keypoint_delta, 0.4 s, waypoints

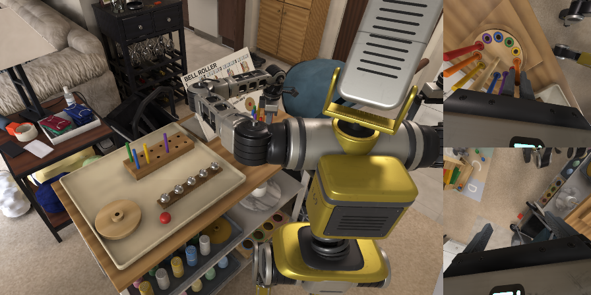R 664 564 760, 0 100 0, -100 0 3, 110. L 188 713 938, 0 100 0, -11 0 -99, 11. Base. Camera 858, 0 67 74, 100 0 0

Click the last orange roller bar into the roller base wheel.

R500500500 L500500500498499486501499514 B500500500
